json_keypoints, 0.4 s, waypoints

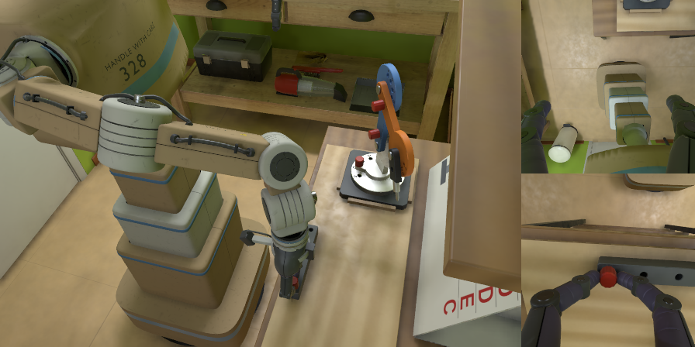R 513 -341 58, 0 0 -100, 0 100 0, 16, tips 0 -16 146, 0 16 147. L 392 119 363, 0 0 -100, 0 -100 0, 126, tips 0 75 146, 0 -74 147. Base. Camera 633 -709 788, -26 62 -74, 95 29 -9
{"right": {"points": [513.4, -340.9, 178.2, 513.3, -358.8, 58.2, 513.4, -322.8, 58.2], "thumb": [0.0, -16.5, 146.4], "index": [0.0, 16.2, 146.7]}, "left": {"points": [392.3, 118.3, 483.2, 391.9, 45.6, 363.1, 392.1, 191.7, 363.4], "thumb": [0.0, 74.6, 146.0], "index": [0.0, -74.1, 146.5]}, "base": [0.0, 0.0, 0.000]}

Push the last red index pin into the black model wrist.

{"right": {"points": [507.1, -338.8, 215.9, 513.8, -347.4, 95.8, 513.6, -325.4, 96.3], "thumb": [0.0, -12.1, 145.1], "index": [0.0, 10.9, 145.1]}, "left": {"points": [392.4, 119.1, 483.2, 392.1, 46.2, 363.1, 392.2, 192.3, 363.3]}, "base": [0.0, 0.1, 0.000]}
